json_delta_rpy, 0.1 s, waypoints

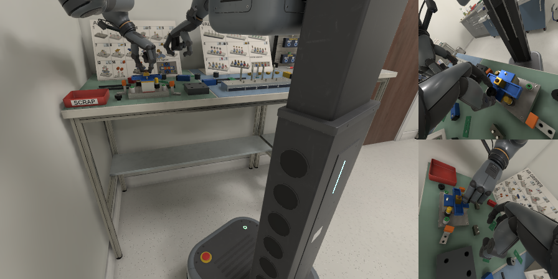R 511 -29 987, 1 1 -100, 89 46 1, 21, tips 17 21 108, 26 72 109, 6 44 75, -13 40 67. L 558 102 945, 0 -1 -100, 78 63 -1, 9, tips 17 -30 123, 25 -68 125, 6 -44 74, -13 -40 66. Base. Camera -278 454 1104, 68 -55 -48, -63 -78 1

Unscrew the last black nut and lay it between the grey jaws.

{"right": {"position": {"x": -0.6, "y": 0.3, "z": 0.1}, "grip": 0.20, "thumb": {"thumb_x": 0.0, "thumb_y": 0.6, "thumb_z": 0.1}, "index": {"index_x": -0.3, "index_y": 0.1, "index_z": -0.1}, "middle": {"middle_x": 0.0, "middle_y": 0.0, "middle_z": 0.1}, "ring": {"ring_x": 0.0, "ring_y": 0.0, "ring_z": 0.1}}, "left": {"position": {"x": -1.0, "y": 0.4, "z": -0.6}, "rotation": {"roll": 0.5, "pitch": 0.3, "yaw": -3.2}, "grip": 0.00, "thumb": {"thumb_x": 1.0, "thumb_y": -11.1, "thumb_z": -3.0}, "index": {"index_x": -0.5, "index_y": 6.6, "index_z": -2.1}, "middle": {"middle_x": 0.0, "middle_y": 0.0, "middle_z": -2.3}, "ring": {"ring_x": 0.0, "ring_y": -0.5, "ring_z": -2.3}}}
